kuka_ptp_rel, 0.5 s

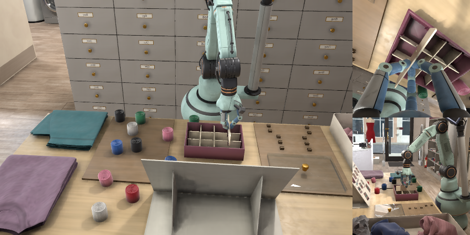R joints -9 -1 125 3 45 95, 332 71 105, 0 7 -100, 3 -100 -7, 1, tips 0 -10 146, 6 5 144, -6 5 145. Torso joints 180. Base. Camera 1454 -8 822, -85 -10 -52, -11 99 -1

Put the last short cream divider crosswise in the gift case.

PTP_REL {A1 0.24, A2 0.40, A3 0.38, A4 0.11, A5 -0.80, A6 0.17}
GRIP(0.0)
